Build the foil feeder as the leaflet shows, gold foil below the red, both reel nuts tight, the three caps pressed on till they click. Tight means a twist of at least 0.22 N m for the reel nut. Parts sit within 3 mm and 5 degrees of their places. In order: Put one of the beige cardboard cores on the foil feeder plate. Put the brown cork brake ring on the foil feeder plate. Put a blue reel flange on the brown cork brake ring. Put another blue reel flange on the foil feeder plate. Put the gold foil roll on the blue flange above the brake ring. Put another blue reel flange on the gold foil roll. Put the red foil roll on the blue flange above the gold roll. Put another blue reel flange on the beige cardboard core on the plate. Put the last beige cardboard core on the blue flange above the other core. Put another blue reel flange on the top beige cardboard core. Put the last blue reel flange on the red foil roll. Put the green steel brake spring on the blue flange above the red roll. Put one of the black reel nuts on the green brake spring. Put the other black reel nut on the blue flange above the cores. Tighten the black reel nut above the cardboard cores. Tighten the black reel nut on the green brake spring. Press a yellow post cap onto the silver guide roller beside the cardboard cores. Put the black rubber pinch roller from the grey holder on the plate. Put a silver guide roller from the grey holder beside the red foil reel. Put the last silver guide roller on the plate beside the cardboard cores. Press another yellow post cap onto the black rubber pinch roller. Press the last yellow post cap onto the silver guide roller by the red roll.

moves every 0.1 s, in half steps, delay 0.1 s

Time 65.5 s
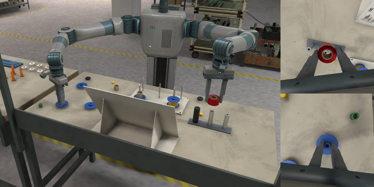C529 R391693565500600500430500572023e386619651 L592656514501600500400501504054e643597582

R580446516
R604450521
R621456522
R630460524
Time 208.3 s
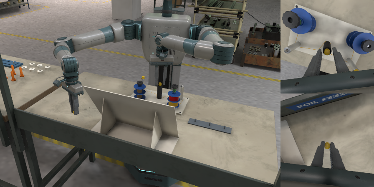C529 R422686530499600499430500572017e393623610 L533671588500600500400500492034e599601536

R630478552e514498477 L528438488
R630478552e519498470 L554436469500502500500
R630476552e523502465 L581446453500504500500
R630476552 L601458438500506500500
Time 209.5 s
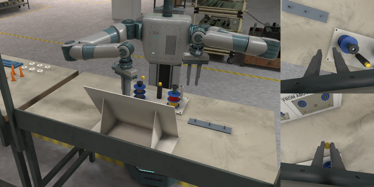C529 R488675555500600499430500572017e409622589 L577658560500600500400500500034e658600552

R623478551e589456427 L613530431499506498500e600532579
R624478553e599466428 L607528434e585524574
R623478551e610478430 L597524440499504498500
R625478550e615482434 L573518455
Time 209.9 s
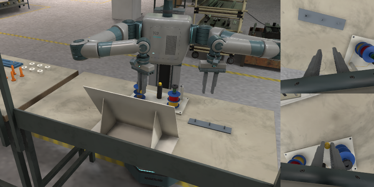C529 R509671563500600500430500572017e424616576 L596664548500600501400500503034e677606566

R623478551 L546512472
R623478551 L520504487497502499500
R623478551 L506500494
R624478553 L500498500
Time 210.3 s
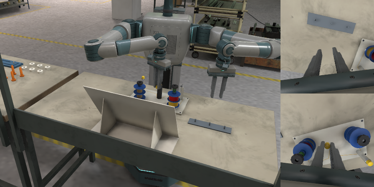C529 R531668572500600500430500572017e445612565 L604666543500600500400500504034e683608572

R624478553
R623480551
R617482550
R602496543
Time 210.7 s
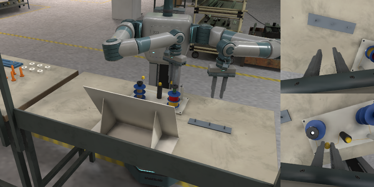C529 R552664580500600500430500572017e469608558 L605666543500600500400500505034e683608573

R580510535
R550518524
R524520513
hold
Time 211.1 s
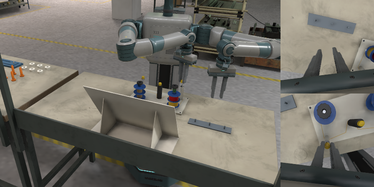C529 R566666585500600500430500572017e486608557 L605666543500600500400500505034e683608572

R502506503
hold
hold
hold
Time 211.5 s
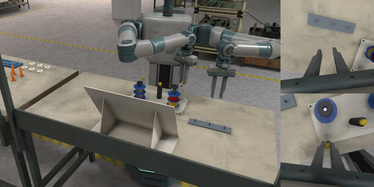C529 R566667585500600500430500572017e487609557 L604666543500600500400500505034e683608572

hold
hold
R497498502
L494496501
R495498503
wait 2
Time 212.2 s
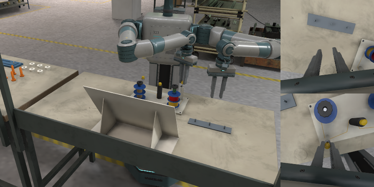C529 R566667585500600500430500572017e487609557 L604666543500600500400500505034e683608572

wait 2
R499500503
R499502503
R499508503
R499512503
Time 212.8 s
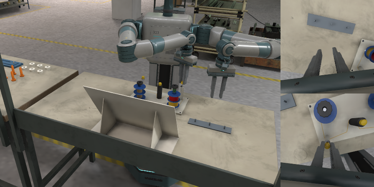C529 R566668585500600500430500572017e487609557 L604666543500600500400500505034e683608572

R499516503
R499516503
R499516503
R498514504
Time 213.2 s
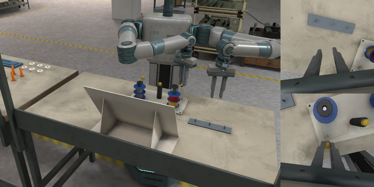C529 R566670585500600500430500572017e487611557 L604666543500600500400500505034e683608572

R498514504
R498512501
R498512501
R499512503
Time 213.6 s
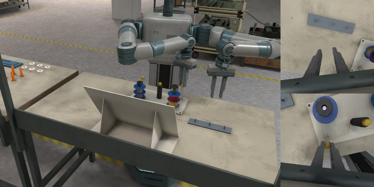C529 R566672585500600500430500571017e487612557 L604666543500600500400500505034e683608572

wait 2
R499502503
R499498503
R499496503 L499498503
R499496503500502500517
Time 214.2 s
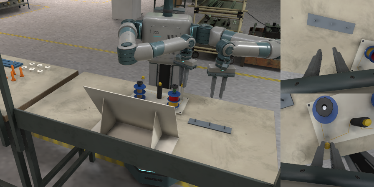C529 R566672585500600500430500571017e487613557 L604666543500600500400500505034e683608572

R499496503500508500500
R498494501500512500500
R497496502500510500500
R497496502
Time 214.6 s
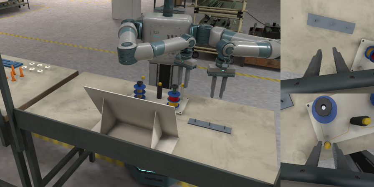C529 R566672586500600500433500574034e487612557 L604666543500600500400500505034e683608572

R498492504
R498480504
R493458504
R485434507
